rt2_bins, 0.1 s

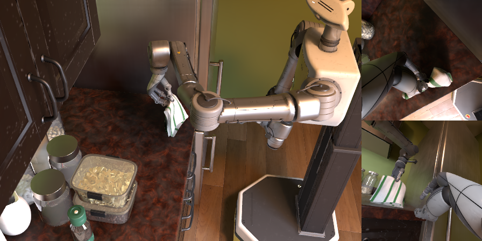R 386 33 962, 90 -4 -43, 38 -37 84, 15, tips 15 29 134, 16 73 136, 7 47 80, -11 43 71. L 631 76 1047, -61 9 -79, -80 -3 61, 0, tips 17 -42 134, 26 -53 135, 7 -53 136, -11 -51 132. Camera 415 1296 2099, 10 -72 -69, -99 -14 1

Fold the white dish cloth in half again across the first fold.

0 128 128 128 128 128 128 217 128 128 128 128 128 128 128 128 128 128 128 128 127 128 130 128 129 130 255 128 128 128 128 128 128 128 128 128 128 128 128
